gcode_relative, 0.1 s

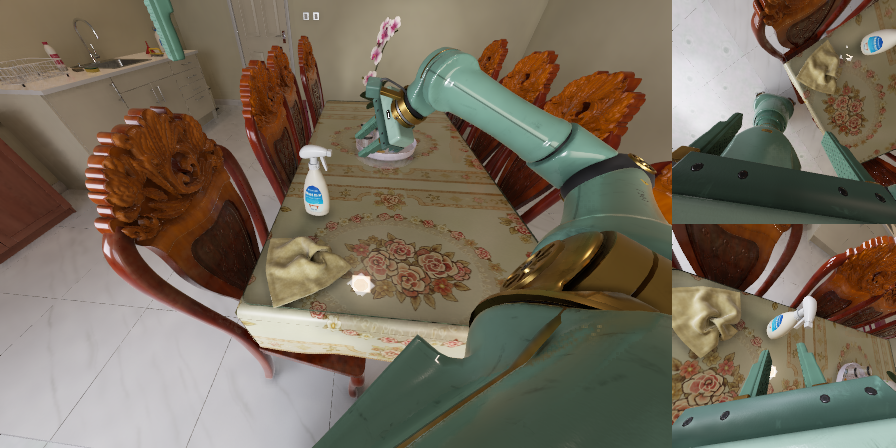R 497 -425 336, 69 13 -71, 70 -39 60, 36. L 410 -36 549, 0 0 -100, 0 -100 0, 110. Camera 140 -52 569, 56 -45 -70, -63 -77 0

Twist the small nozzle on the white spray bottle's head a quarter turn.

T1 G91 G1 X7.7 Y-3.6 Z-0.2 A-0.5 B-3.5 C1.9 S36.0
